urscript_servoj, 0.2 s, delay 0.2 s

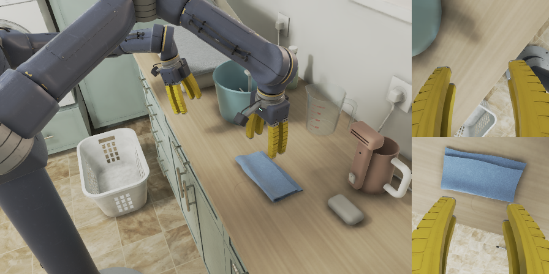R joints 113 -22 125 95 48 80 95, 614 -338 146, 0 7 -100, 1 -100 -7, 70. L joints 69 24 -69 108 106 -113 56, 567 18 100, 16 -23 -96, -85 -53 -1, 78. Camera 161 -880 740, 36 69 -63, 86 -51 -7
servoj([1.9751, -0.3870, 2.1826, 1.6515, 0.8354, 1.4029, 1.6537]) # right
rq_move(93) # right
servoj([1.2031, 0.4176, -1.2008, 1.8929, 1.8460, -1.9708, 0.9825]) # left
rq_move(74) # left

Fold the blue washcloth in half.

servoj([1.8375, -0.3993, 2.2330, 1.5909, 0.9681, 1.2251, 1.8008]) # right
rq_move(94) # right
servoj([1.2026, 0.4178, -1.2005, 1.8924, 1.8458, -1.9704, 0.9814]) # left
rq_move(75) # left
